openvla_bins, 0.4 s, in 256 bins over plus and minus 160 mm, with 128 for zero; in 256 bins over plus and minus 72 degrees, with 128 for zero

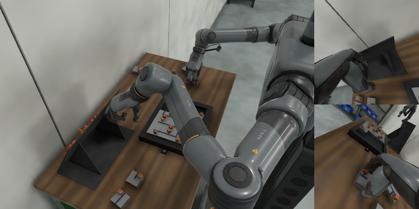R 195 -133 1288, 1 71 70, -50 61 -61, 55, tips 17 11 124, 27 83 125, 6 83 125, -13 40 66. L -109 46 842, 1 71 70, 100 4 -6, 52, tips 17 -13 124, 27 -81 125, 6 -81 125, -13 -40 67. Base. Camera 836, -1 -71 -70

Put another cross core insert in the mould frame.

128 128 128 128 128 128 114 128 133 128 128 122 128 128 122 128 128 128 128 128 128 128 128 128 128 139 128 128 128 128 128 128 128 128 128 128 128 128 128 128 128
